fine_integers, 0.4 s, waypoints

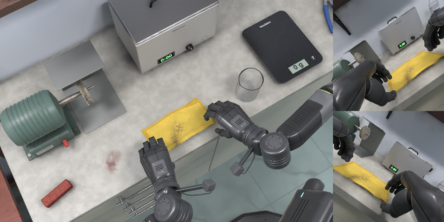R 504 7 38, 39 17 -90, 90 12 41, 33, tips 15 23 124, 21 70 125, 4 71 125, -12 71 122, -28 73 109. L 506 177 39, 39 -17 -90, -90 11 -41, 30, tips 15 -24 125, 21 -70 125, 4 -70 125, -12 -70 121, -28 -72 110. Camera 244 265 1103, 32 -14 -94, -50 -87 -4
50446,735,3846,18794,21961,5862,3277,1519,2278,12444,2133,7046,12499,377,7063,12503,-1238,7124,12193,-2761,7307,10932,50560,17706,3879,-18916,21883,-5857,3048,1531,-2426,12454,2072,-6961,12533,401,-6988,12518,-1223,-7018,12128,-2762,-7209,10952

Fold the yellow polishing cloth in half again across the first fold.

52111,644,8970,20365,23382,3248,4708,1515,1359,12443,2134,7994,12498,376,8015,12506,-1235,7987,12199,-2764,8257,10939,52162,17632,8976,-20425,23439,-3241,4437,1525,-1497,12458,2084,-7817,12537,399,-7835,12520,-1225,-7865,12132,-2772,-8053,10956
